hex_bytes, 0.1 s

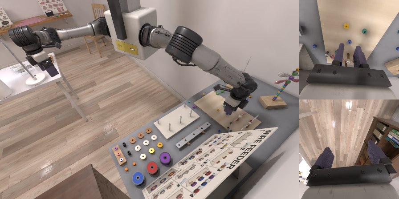R -557 363 601, 0 100 0, 79 0 -61, 94. L 362 594 455, 0 100 1, 84 0 55, 29. Base. Camera 1450, -7 72 69, 100 10 0

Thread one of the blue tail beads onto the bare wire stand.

8008008008008008000007EF80485D800800800B19800800800
